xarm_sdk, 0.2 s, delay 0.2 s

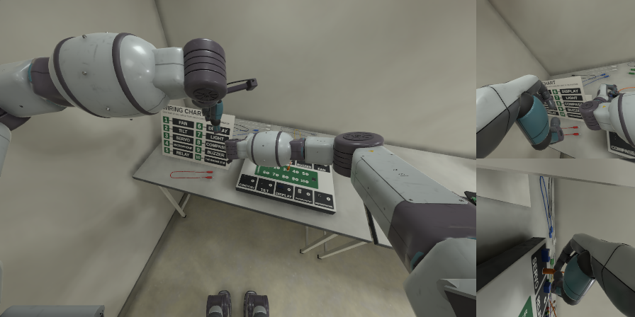R 756 -141 74, 10 -81 -58, 100 7 7, 0, tips 22 49 132, 28 67 135, 9 54 80. L 564 83 388, 0 0 -100, -94 -34 0, 9, tips 24 -37 133, 26 -80 135, 8 -54 93. Base. Head 0 51. Camera 132 0 741, 63 0 -78, 0 -100 0
right.set_servo_cartesian([756.3, -141.2, 73.7, 172.7, 54.0, 88.0])
right.set_gripper_position(0)
right.move_thumb(22.5, 48.6, 131.7)
right.move_index(28.0, 66.5, 134.9)
right.move_middle(8.8, 54.1, 80.1)
left.set_servo_cartesian([563.9, 82.5, 388.1, -179.8, 0.2, -69.9])
left.set_gripper_position(67)
left.move_thumb(24.3, -37.2, 133.4)
left.move_index(26.4, -79.6, 135.1)
left.move_middle(8.4, -54.4, 92.9)
base.move(0.0, 0.0, 0.0)
head.move(0.0, 50.9)

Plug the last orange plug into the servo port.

right.set_servo_cartesian([754.4, -140.0, 60.7, 173.8, 54.1, 88.9])
right.move_thumb(27.0, 65.1, 122.4)
right.move_index(31.4, 50.2, 124.3)
right.move_middle(8.8, 56.1, 78.4)
left.set_servo_cartesian([564.8, 82.4, 387.6, -179.8, 0.2, -69.9])
left.set_gripper_position(70)
left.move_thumb(24.2, -36.9, 133.5)
left.move_index(25.9, -79.5, 135.2)
left.move_middle(8.4, -54.7, 93.2)
base.move(0.0, 0.1, 0.0)
head.move(-0.1, 50.7)
